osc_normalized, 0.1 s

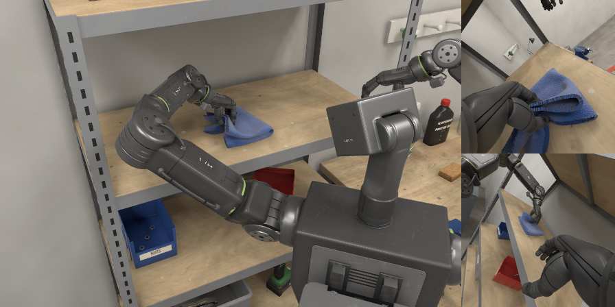R 450 25 1503, 1 21 -98, 4 98 21, 53, tips 12 6 104, 17 72 105, 3 72 105, -10 72 102, -23 74 92. L 388 420 1404, 10 -8 -99, -80 59 -13, 6, tips 14 -27 105, 21 -45 106, 3 -47 105, -11 -40 103, -24 -74 92. Camera -602 44 2010, 78 29 -55, 34 -94 -1

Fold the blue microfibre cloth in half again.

[0.000, 0.000, 0.000, 0.000, 0.000, 0.000, -0.31, 0.000, 0.000, 0.000, 0.000, 0.000, 0.000, 0.000, 0.000, 0.000, 0.000, 0.000, 0.000, 0.000, 0.000, 0.000, -0.009, -0.001, -0.019, 0.005, 0.006, 0.000, 1.00, 0.000, 0.000, 0.000, 0.000, 0.000, 0.000, 0.000, 0.000, 0.000, 0.000, 0.000, 0.000, 0.000, 0.000, 0.000]
